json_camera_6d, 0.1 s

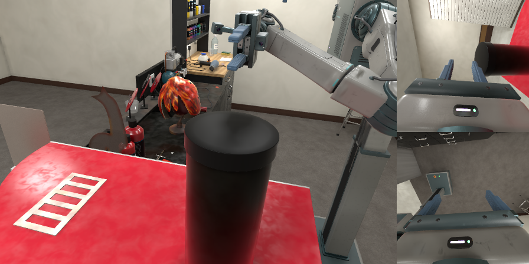R 485 -742 1530, -3 89 46, 25 -44 86, 110. L 70 -155 531, -38 52 -76, 1 83 56, 44. Camera 566, 3 -89 -46
{"right": {"position": [0.485, -0.742, 1.530], "rotation": [-0.967, -0.145, 0.207, 0.251, -0.439, 0.863], "gripper": 0.110}, "left": {"position": [0.070, -0.155, 0.531], "rotation": [-0.924, -0.205, 0.322, 0.011, 0.829, 0.559], "gripper": 0.044}}

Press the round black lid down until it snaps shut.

{"right": {"position": [0.484, -0.742, 1.530], "rotation": [-0.967, -0.145, 0.208, 0.251, -0.440, 0.862], "gripper": 0.110}, "left": {"position": [0.069, -0.154, 0.531], "rotation": [-0.925, -0.203, 0.322, 0.012, 0.829, 0.559], "gripper": 0.044}}
